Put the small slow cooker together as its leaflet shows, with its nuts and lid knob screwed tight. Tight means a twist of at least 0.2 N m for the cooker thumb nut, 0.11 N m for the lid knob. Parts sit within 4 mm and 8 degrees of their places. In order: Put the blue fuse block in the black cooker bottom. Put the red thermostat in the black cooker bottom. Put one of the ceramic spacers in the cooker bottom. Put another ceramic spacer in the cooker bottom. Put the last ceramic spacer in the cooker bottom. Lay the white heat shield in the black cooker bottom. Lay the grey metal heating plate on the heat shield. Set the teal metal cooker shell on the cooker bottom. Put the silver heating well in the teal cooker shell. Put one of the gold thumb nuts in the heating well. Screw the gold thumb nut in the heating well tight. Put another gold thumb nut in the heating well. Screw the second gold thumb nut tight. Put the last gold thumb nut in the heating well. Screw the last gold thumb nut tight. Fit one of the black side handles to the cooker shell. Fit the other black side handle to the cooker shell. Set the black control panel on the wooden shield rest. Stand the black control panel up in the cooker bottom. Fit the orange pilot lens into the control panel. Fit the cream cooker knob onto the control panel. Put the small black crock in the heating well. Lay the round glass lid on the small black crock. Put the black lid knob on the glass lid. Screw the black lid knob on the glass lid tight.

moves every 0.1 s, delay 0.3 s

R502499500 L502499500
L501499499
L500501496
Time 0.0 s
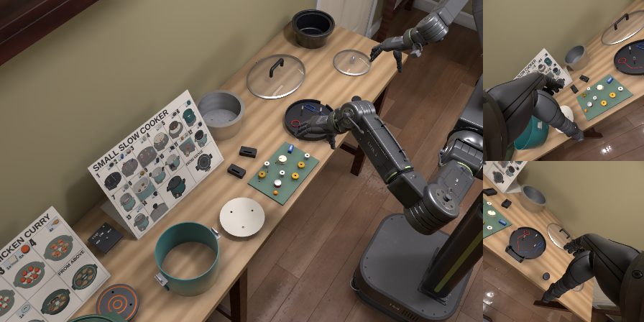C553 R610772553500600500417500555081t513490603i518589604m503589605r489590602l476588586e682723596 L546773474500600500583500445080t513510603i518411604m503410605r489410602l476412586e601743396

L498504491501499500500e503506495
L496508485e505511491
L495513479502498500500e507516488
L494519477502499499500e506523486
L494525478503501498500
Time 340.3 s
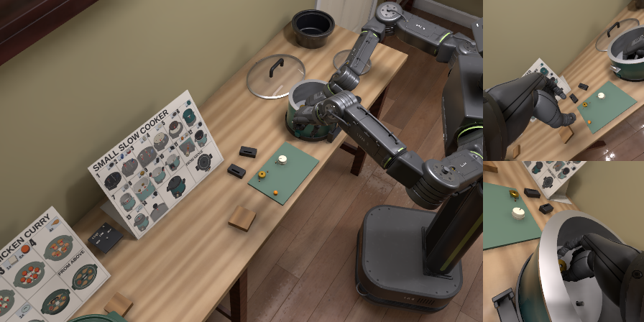C553 R556835550498599485401500511005t501526605i524551605m505538559r491535552l482534547e624773614 L538772482500600500576500435020t513483604i513438605m506463562r491466555l481466549e605739411

Rt511510498i495491496
hold
hold
hold
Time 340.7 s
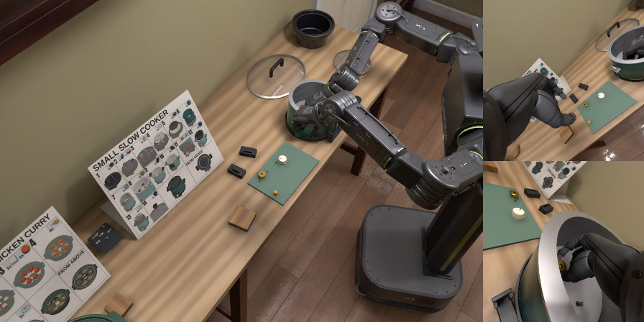C553 R556835550498599485401500511007t502525605i523552605m505538559r491535552l482534547e624773614 L538772482500600500576500435020t513483604i513438605m506463562r491466555l481466549e605739411

Rt501501499i500501500
Rt499498499i501503500
Rt498497500i502504500
Rt498499500i503503500
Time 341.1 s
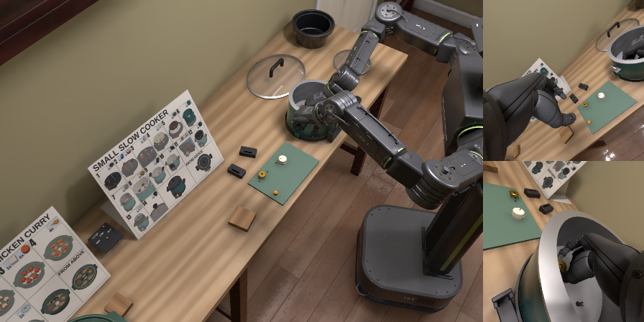C553 R556835550498599484401500511009t504524605i522553605m505538559r491535552l482534547e624773614 L538772482500600500576500435020t513483604i513438605m506463562r491466555l481466549e605739411

Rt496501500i503500500
Rt495503500i504498500
Rt495504500i504497500
Rt499505500i502496500
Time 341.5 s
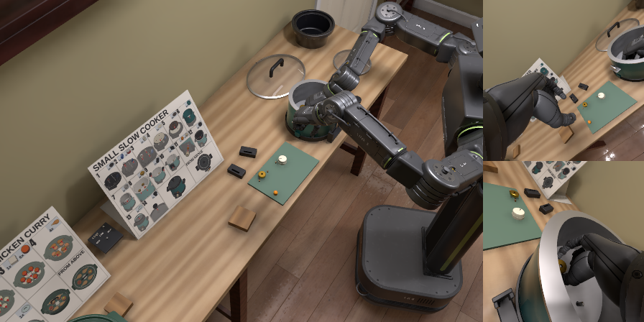C553 R556835550498599485401500511013t501522605i525557605m505538559r491535552l482534547e623773614 L538772482500600500576500435020t513483604i513438605m506463562r491466555l481466549e605739411

Rt505508500i497492499
Rt510512499i493488497
Rt511513498i492487496
Rt512508499i494491497
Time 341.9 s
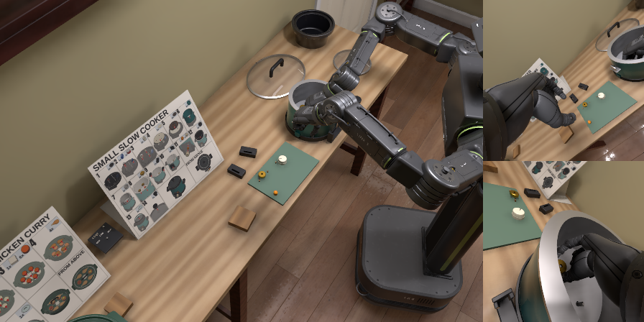C553 R556835550498599485401500511005t498527605i528552605m505538559r491535552l482534547e623773614 L538772482500600500576500435020t513483604i513438605m506463562r491466555l481466549e605739411

hold
hold
Ri496491497
hold
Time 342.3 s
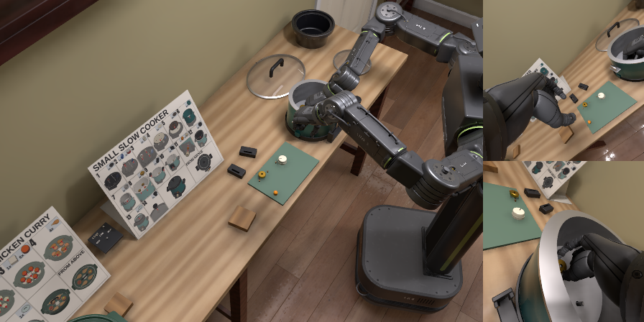C553 R556835550498599485401500511005t501527605i524551605m505538559r491535552l482534547e624773614 L538772482500600500576500435020t513483604i513438605m506463562r491466555l481466549e605739411

hold
hold
hold
hold
Rt505510499i497492497
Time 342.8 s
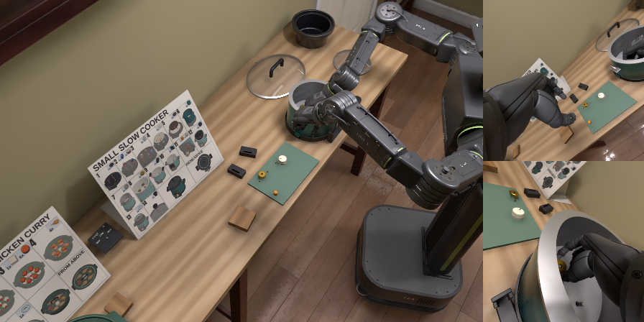C553 R556835550498599484401500511006t501526605i524551605m505538559r491535552l482534547e624773614 L538772482500600500576500435020t513483604i513438605m506463562r491466555l481466549e605739411

Rt499504500i501499499
Rt495499500i504503500
Rt498497500i503504500
Rt503495499i497506500
Rt510493500i490507500
Rt513494500i487506500
Rt499501500i501499500
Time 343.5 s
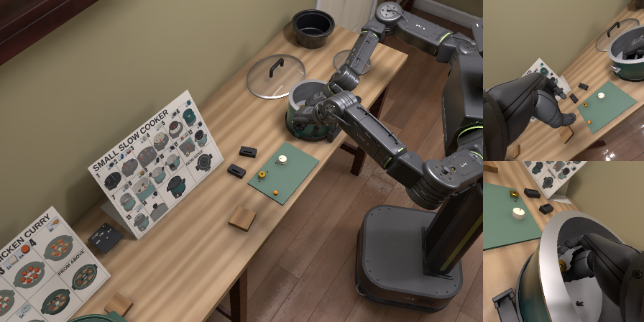C553 R556835549498599485401500511010t499524605i527555605m505538559r491535552l482534547e623773614 L538772482500600500576500435020t513483604i513438605m506463562r491466555l481466549e605739411

Rt501500500i499500501m500499502r500499501l500500501
Rt504499499i496501500m500499504r500499503l501499502
Ri493502500r500499503l501499503
hold
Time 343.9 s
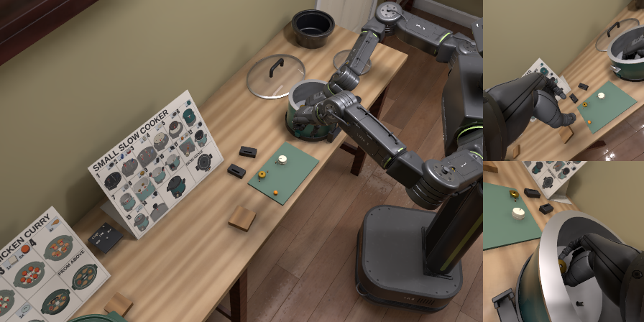C553 R556835550498599485401500511015t505521605i521559605m506537559r492535552l482534547e623773614 L538772482500600500576500435020t513483604i513438605m506463562r491466555l481466549e605739411

Rt502506500i498496500
Rt501505500
Ri499495500
Rt500499500i500495500
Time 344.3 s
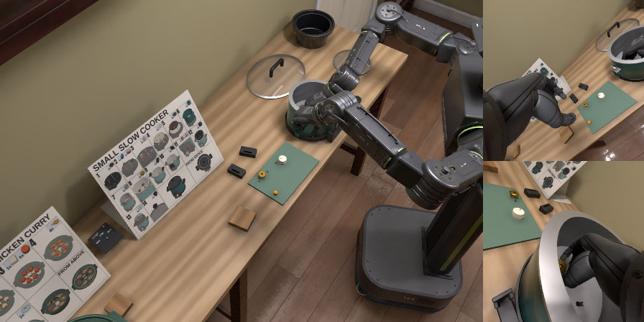C553 R556835550498599485401500511016t512520604i513560605m505537562r492534555l482533550e623773614 L538772482500600500576500435020t513483604i513438605m506463562r491466555l481466549e605739411

Rt500503499i500497499
Rt501508498i501493498m500500499r500500499l500500499
Rt501513497i501490497m500500497r500500497l500500498
Rt501514497i501489497
Rm500500497l501500498
Ri502489497m500500497r500500498l501500498
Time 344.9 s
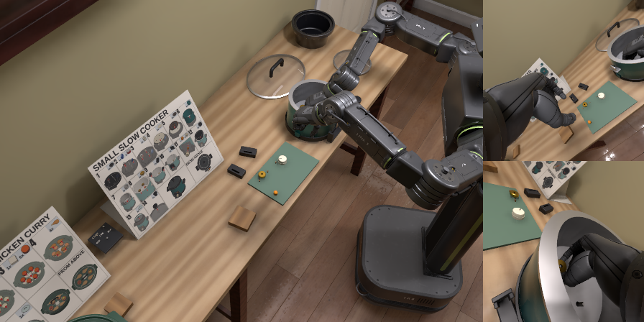C553 R556835550498599485401500511012t512522604i513556605m506537561r492534554l482533549e623773614 L538772482500600500576500435020t513483604i513438605m506463562r491466555l481466549e605739411

Rr500500498
Rm500500497r500500498l500500498
hold
Rm500500497r500500498l500500498
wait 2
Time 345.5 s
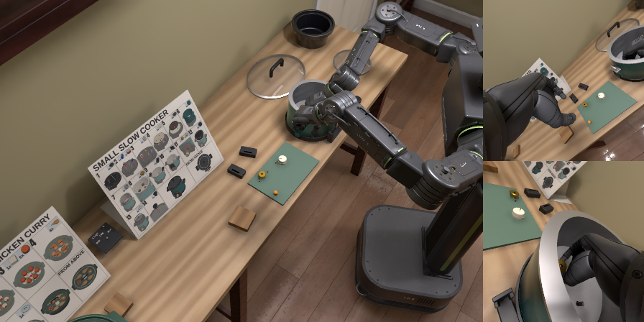C553 R556835550498599485401500511011t512523604i513556605m506537556r492534551l482533545e624773614 L538772482500600500576500435020t513483604i513438605m506463562r491466555l481466549e605739411

Rm500501498r500501498l500501499
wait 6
Rt501507498i501493498m500500501r500500501l500500501
Rt500496500i500504500m500500502r500500502
Rt498495500i501505500l500499502
Rt494497500i506503500m500500502r500499502
Rt488502500i511499500m500500502l501500502
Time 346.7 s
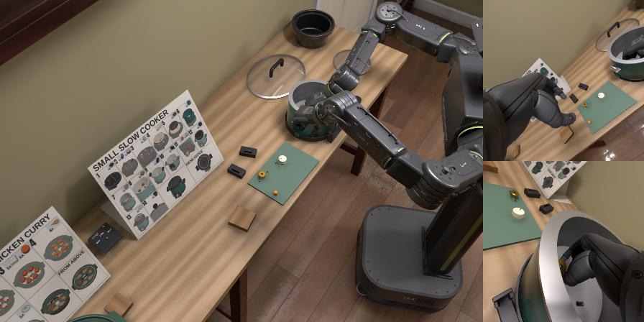C553 R556835550498599485401500511013t512521604i513556605m506538553r492535549l482534544e623773614 L538772482500600500576500435020t513483604i513438605m506463562r491466555l481466549e605739411

Rt486506500i513494500r500500502
Rt490508500i509493500m500500502
Rt498509500i502491499r500500501l500500501
Rt507512500i496489498
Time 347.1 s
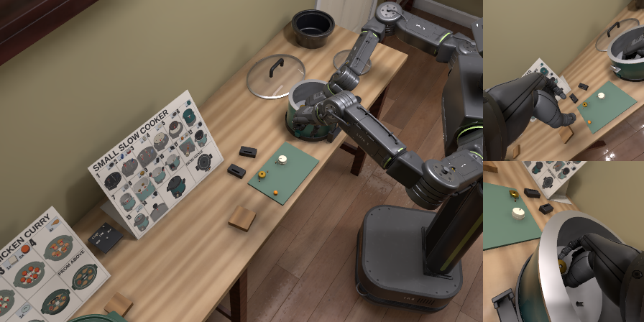C553 R556835550498599485401500511014t501520605i524558605m506538556r492534551l482533546e623773614 L538772482500600500576500435020t513483604i513438605m506463562r491466555l481466549e605739411

Rt511513499i493487497r500500501
Rt512508499i494491497r500500501
Rm500500501l500500501
Rt512507498i494491496
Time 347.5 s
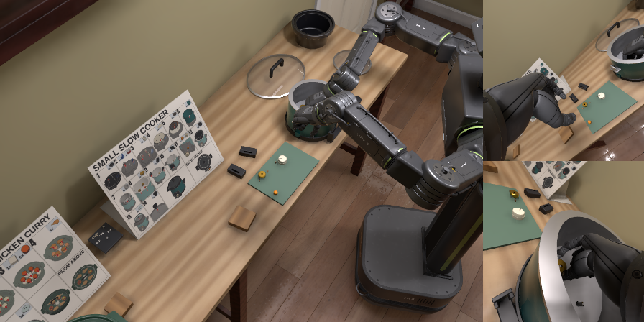C553 R556835550498599485401500511002t499528605i526549605m506538557r492534552l482533547e624773614 L538772482500600500576500435020t513483604i513438605m506463562r491466555l481466549e605739411

Rt512509498i494491496
Rt512510497i493491496
Rt512511497i493491496
Rt512512496
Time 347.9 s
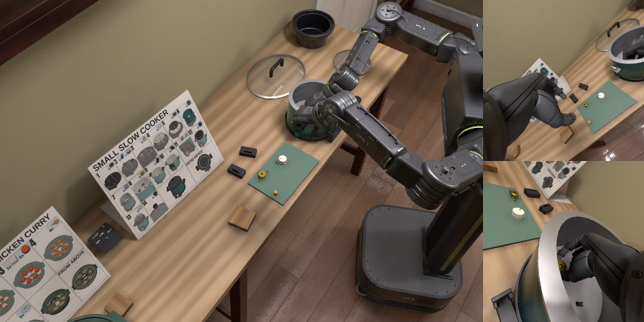C553 R555835550498599484401500511006t502526605i523551605m506538558r492534553l482533548e624773614 L538772482500600500576500435020t513483604i513438605m506463562r491466555l481466549e605739411

Rt511513496i496489496
hold
Rt504500499i497502500
Rt503497499i499505500
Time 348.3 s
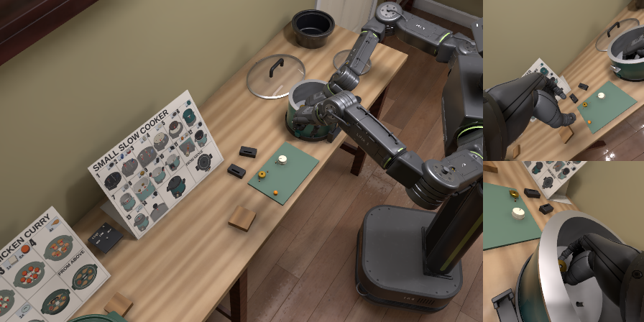C553 R555835550498599484401499511011t509522605i515554605m506538558r492534553l482533548e624773614 L538772482500600500576500435020t513483604i513438605m506463562r491466555l481466549e605739411

Rt502496499i499505500
Rt497497500i503503500
Rt490500500i509500500
Rt485505500i514496500
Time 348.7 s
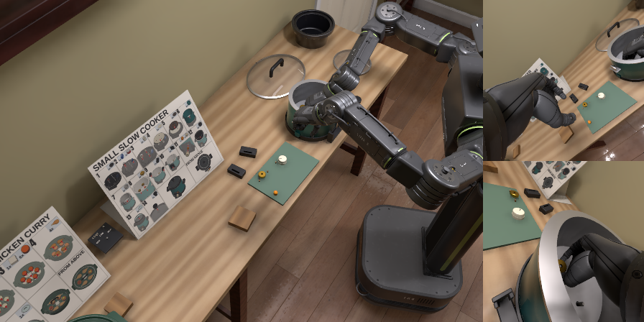C553 R556835550498599484401499511016t513520604i512559605m506538558r492534553l482533548e624773614 L538772482500600500576500435020t513483604i513438605m506463562r491466555l481466549e605739411

Rt486508500i513493500
Rt494509500i506492499
Rt503511500i498489498
Rt510513499i493487497
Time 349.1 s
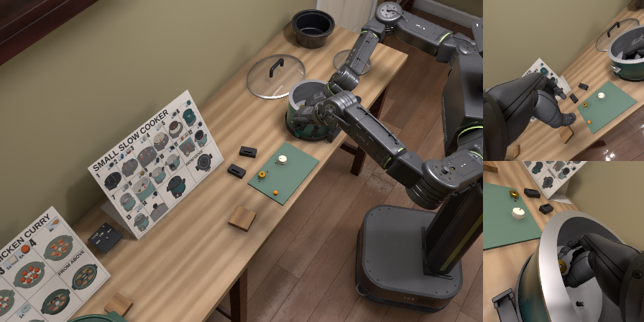C553 R556835550498599485401500511013t499522604i526556605m506538558r492534553l482533548e623773614 L538772482500600500576500435020t513483604i513438605m506463562r491466555l481466549e605739411

Rt512509500i493490498
hold
R501500500t511508499i494491497
Rt512508498i494491496
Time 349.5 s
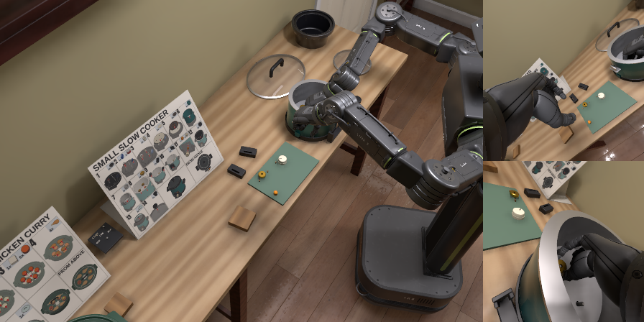C553 R556835550498599485401500511003t500528605i525550605m506538558r492534553l482533548e624773614 L538772482500600500576500435020t513483604i513438605m506463562r491466555l481466549e605739411

Rt512509497
Rt513510496i494491495
Rt512512496i494490495
Rt512513496i494489496
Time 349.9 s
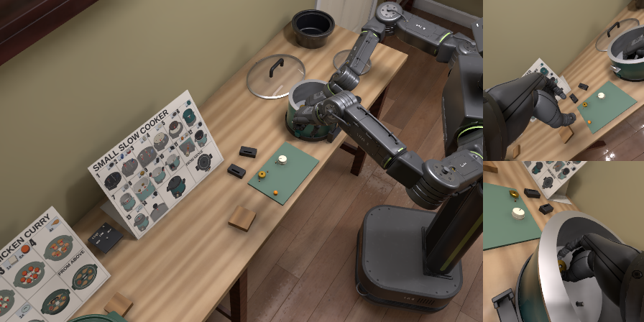C553 R556835550498599484401500511007t503525605i522552606m506538558r492534553l482533548e624773614 L538772482500600500576500435020t513483604i513438605m506463562r491466555l481466549e605739411

hold
Rt505500500i497501501
Rt503498499i498503500
Rt502496500i499505500
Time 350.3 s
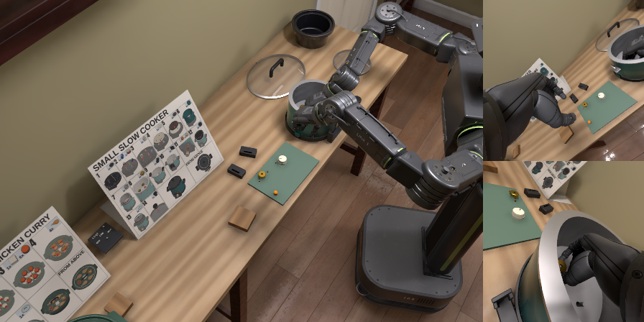C553 R556835550498599484401499511012t510522605i514555605m506538558r492534553l482533548e624773614 L538772482500600500576500435020t513483604i513438605m506463562r491466555l481466549e605739411

Rt499497500i501504500
Rt493499500i507502500
Rt487503500i513497500
Rt485507500i514493500
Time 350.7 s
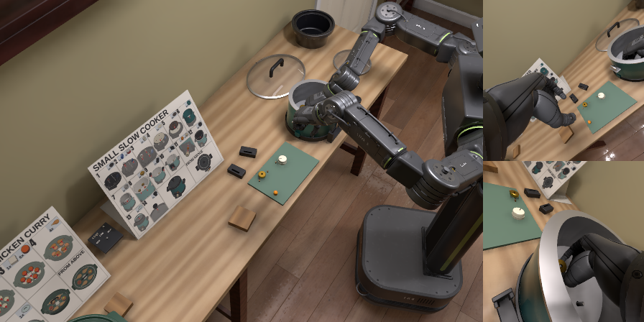C553 R556835550498599485401500511017t513519605i512560605m506538558r492534553l482533548e624773614 L538772482500600500576500435020t513483604i513438605m506463562r491466555l481466549e605739411

Rt490508500i509492500
Rt500510500i501491499
Rt508513499i494488497
Rt511513499i492487496
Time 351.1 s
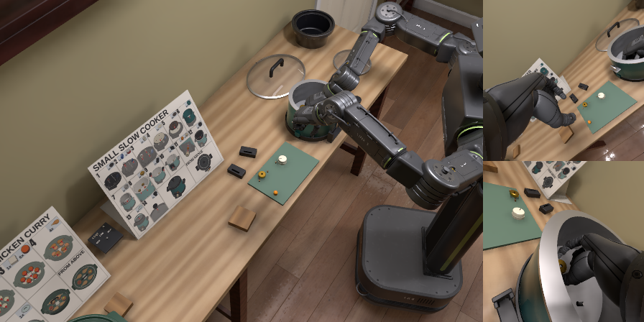C553 R556835550498599485401500511010t497523605i528554606m506538558r492534553l482533548e623773614 L538772482500600500576500435020t513483604i513438605m506463562r491466555l481466549e605739411

Rt512508499i494491497
hold
Rt512508498i494491496
Rt512509498i494491496
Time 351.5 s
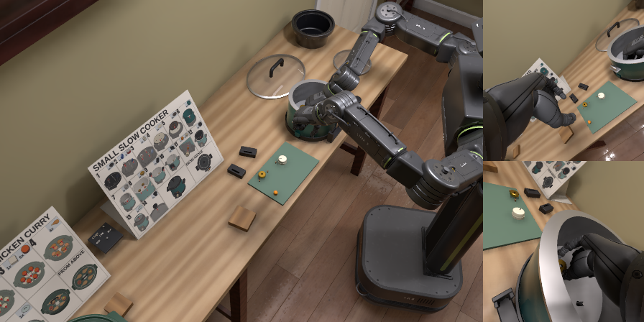C553 R556835550498599485401500511003t500528605i525550605m506538558r492534553l482533548e623773614 L538772482500600500576500435020t513483604i513438605m506463562r491466555l481466549e605739411

Rt512510497i493491496
Rt513511497i494490496
Rt512513496i494489496
Rt511514496
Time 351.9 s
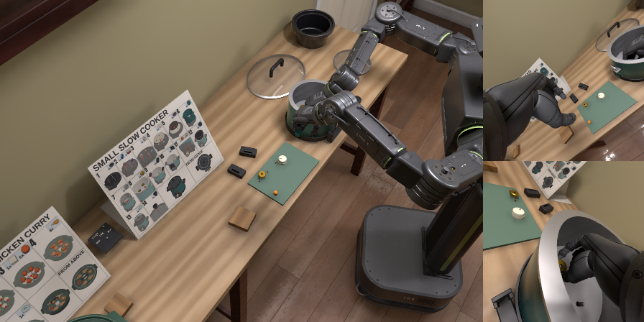C553 R556835550498599484401500511008t504524605i521553605m506538558r492534553l482533548e624773614 L538772482500600500576500435020t513483604i513438605m506463562r491466555l481466549e605739411

hold
Rt504500499i498502500
Rt502497499i498505500
Rt501496499i499505500
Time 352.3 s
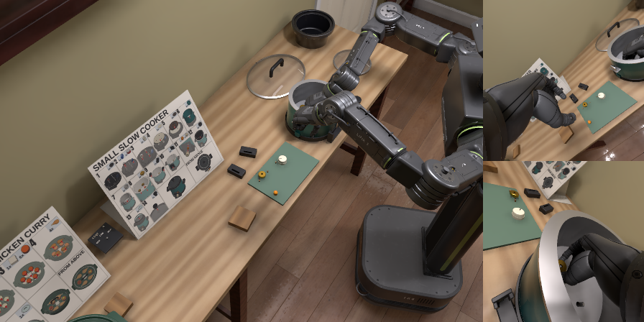C553 R555835550498599484401499511012t512522605i513555605m506538558r492534553l482533548e624773614 L538772482500600500576500435020t513483604i513438605m506463562r491466555l481466549e605739411

Rt495498500i504503500
Rt489501500i511499500
Rt485506500i515495500
Rt487508500i512493500
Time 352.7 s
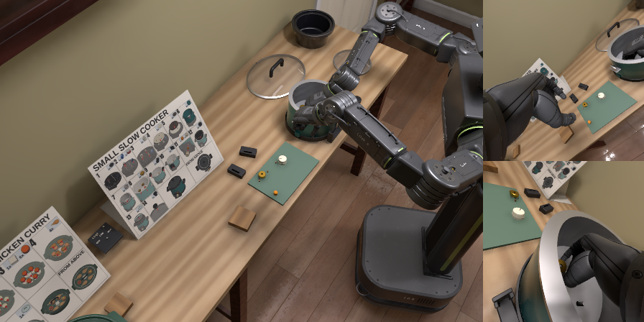C553 R556835550498599485401500511018t512518604i513560605m506538558r492534553l482533548e624773614 L538772482500600500576500435020t513483604i513438605m506463562r491466555l481466549e605739411

Rt495509500i504491499
Rt505511500i496489498
Rt511513499i493487496
Rt512508500i493490497
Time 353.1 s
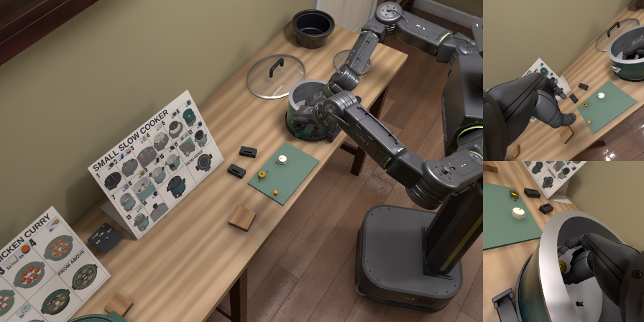C553 R556835550498599485401500511008t497525605i528553605m506538558r492534553l482533548e623773614 L538772482500600500576500435020t513483604i513438605m506463562r491466555l481466549e605739411

Rt512508499i494491497
hold
Rt512509498i494491496
Rt512510497i493491496
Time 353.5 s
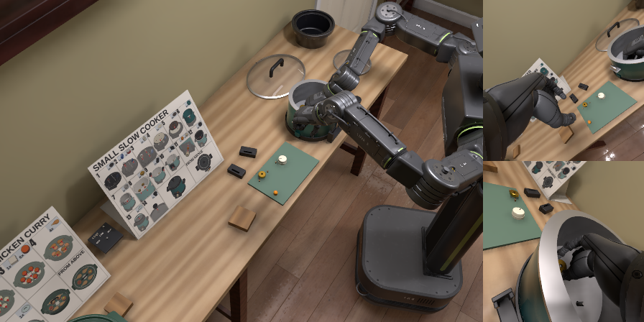C553 R556835550498599485401500511005t501527605i524551605m506538558r492534553l482533548e624773614 L538772482500600500576500435020t513483604i513438605m506463562r491466555l481466549e605739411

Rt513511497
Rt512512496i494489496
Rt512514496
Ri497488496
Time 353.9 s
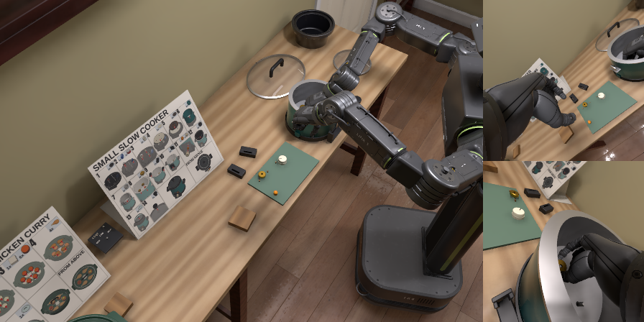C553 R556835550498599484401500511010t505523605i519554606m506538558r492534553l482533548e624773614 L538772482500600500576500435020t513483604i513438605m506463562r491466555l481466549e605739411

Rt504501499i497501500
Rt503498499i498504500
Rt502496499i499505500
Rt498497500i502503500
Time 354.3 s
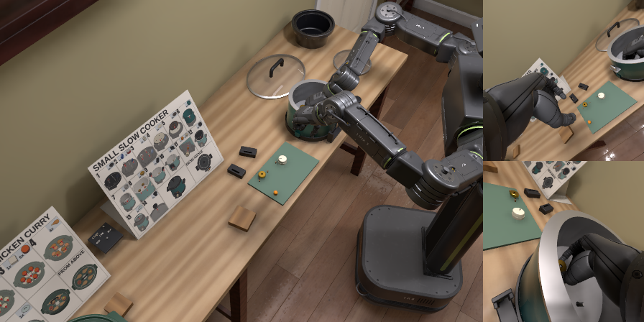C553 R556835550498599484401499511013t512521605i513556605m506538558r492534553l482533548e624773614 L538772482500600500576500435020t513483604i513438605m506463562r491466555l481466549e605739411

Rt491499500i508501500
Rt485504500i513496500
Rt486508500i514493500
Rt492509500i508492499
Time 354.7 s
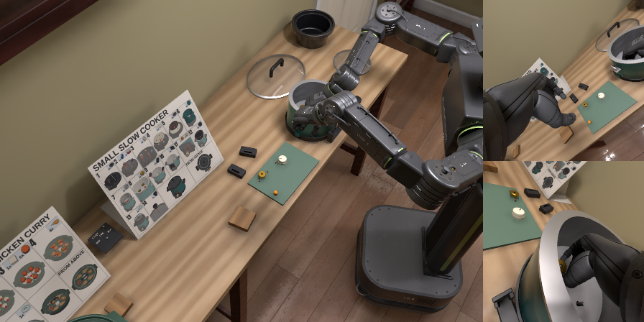C553 R556835550498599485401500511018t510518605i515560606m506538558r492534553l482533548e623773614 L538772482500600500576500435020t513483604i513438605m506463562r491466555l481466549e605739411

Rt502511500i500490499
Rt509513499i493488497
Rt511513498i492487496
Rt512508500i494491497
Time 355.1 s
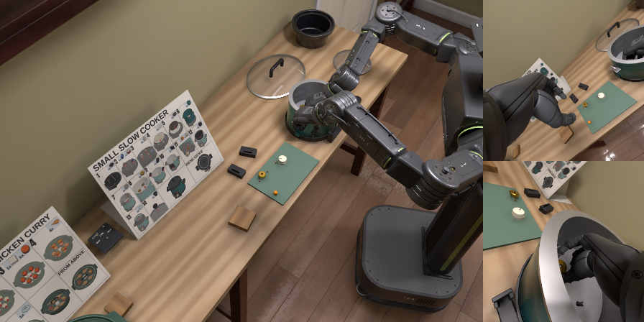C553 R556835550498599485401500511005t498527605i528551605m506538558r492534553l482533548e623773614 L538772482500600500576500435020t513483604i513438605m506463562r491466555l481466549e605739411

Rt511508499i494491496
Rt512508498i494491496
Rt512509498i493491496
Rt513510497
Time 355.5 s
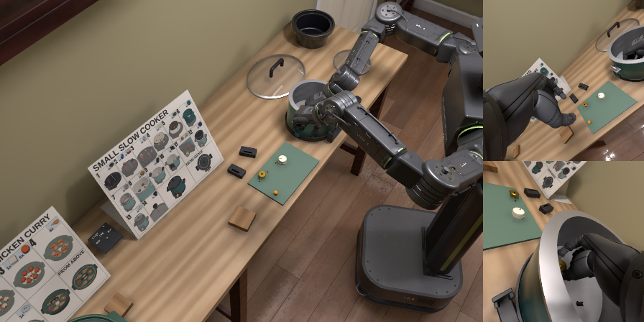C553 R556835550498599485401500511005t501527605i524551605m506538558r492534553l482533548e623773614 L538772482500600500576500435020t513483604i513438605m506463562r491466555l481466549e605739411

Ri494490496
Rt512513496i495489496
Rt511514496
hold
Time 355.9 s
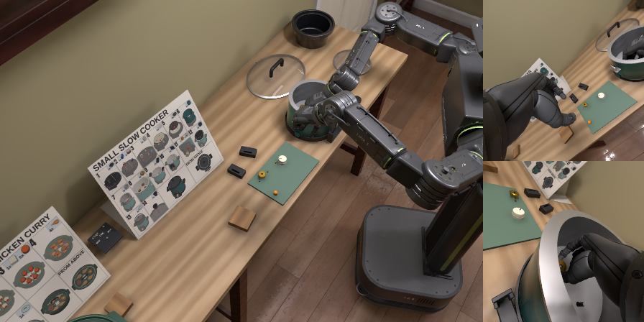C553 R556835550498599484401500511010t506523605i519554606m506538558r492534553l482533548e623773614 L538772482500600500576500435020t513483604i513438605m506463562r491466555l481466549e605739411

Rt504499499i498502500
Rt502496499i498505500
Rt500496500i499505500
Rt494498500i505502500
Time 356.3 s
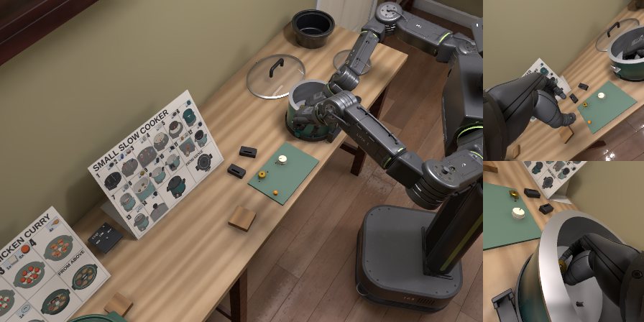C553 R556835550498599484401499511014t513521605i513556605m506538558r492534553l482533548e624773614 L538772482500600500576500435020t513483604i513438605m506463562r491466555l481466549e605739411

Rt487502500i511498500
Rt484507500i514494500
Rt489509500i511493500
Rt498510500i503491499
